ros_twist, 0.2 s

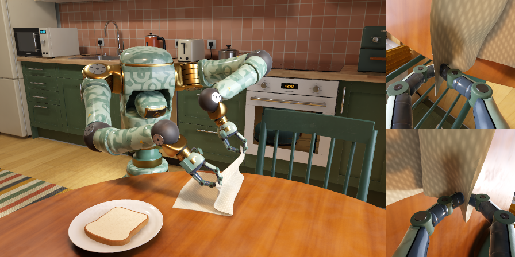R 572 69 64, 40 59 -70, 39 58 71, 0, tips 0 7 94, 0 13 95. L 443 194 86, 29 42 -86, -49 -71 -51, 0, tips 0 -6 94, 0 -11 95. Camera 1219 -195 417, -91 29 -29, 31 95 0

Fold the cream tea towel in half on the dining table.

right_twist: {linear: {x: 0.000, y: 0.000, z: 0.000}, angular: {x: 0.00, y: 0.00, z: 0.00}}
right_gripper: {position: 0.000}
right_thumb: {thumb_x: 0.000, thumb_y: 0.000, thumb_z: 0.000}
right_index: {index_x: 0.000, index_y: 0.000, index_z: 0.000}
left_twist: {linear: {x: 0.000, y: 0.000, z: 0.000}, angular: {x: 0.00, y: 0.00, z: 0.00}}
left_gripper: {position: 0.000}
left_thumb: {thumb_x: 0.000, thumb_y: 0.000, thumb_z: 0.000}
left_index: {index_x: 0.000, index_y: 0.000, index_z: 0.000}
